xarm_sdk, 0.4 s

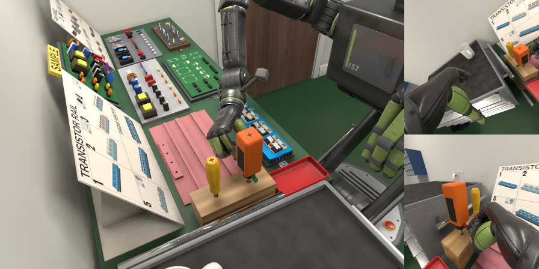R 555 39 911, 8 74 -67, 93 19 31, 0, tips 22 44 80, 17 47 124, 6 44 74, -10 40 66, -22 39 60. L 458 288 1124, 0 0 -100, -100 0 0, 96, tips 15 12 123, 21 -106 124, 4 -106 125, -13 -107 122, -28 -104 102. Base. Camera 814 425 1431, -30 -67 -68, -87 49 -10
right.set_servo_cartesian([555.1, 38.9, 911.1, 155.0, -42.3, 118.9])
right.set_gripper_position(0)
right.move_thumb(21.5, 44.2, 80.2)
right.move_index(17.4, 46.7, 124.1)
right.move_middle(6.3, 43.7, 74.2)
right.move_ring(-10.3, 39.9, 66.3)
right.move_little(-22.3, 38.6, 59.7)
left.set_servo_cartesian([457.8, 288.5, 1123.8, 179.9, -0.1, -89.9])
left.set_gripper_position(850)
left.move_thumb(15.0, 12.0, 123.1)
left.move_index(21.1, -105.6, 124.2)
left.move_middle(4.0, -106.2, 125.3)
left.move_ring(-12.6, -106.9, 121.5)
left.move_little(-28.1, -104.4, 102.2)
base.move(0.0, 0.0, 0.0)

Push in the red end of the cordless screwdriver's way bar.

right.set_servo_cartesian([554.7, 16.2, 919.2, 155.2, -41.8, 119.1])
right.move_thumb(21.5, 44.3, 80.1)
right.move_index(17.4, 48.8, 124.9)
right.move_middle(6.3, 43.6, 74.4)
right.move_ring(-10.3, 39.8, 66.8)
right.move_little(-22.4, 38.7, 59.5)
left.set_servo_cartesian([457.9, 289.5, 1123.6, 179.9, -0.1, -90.0])
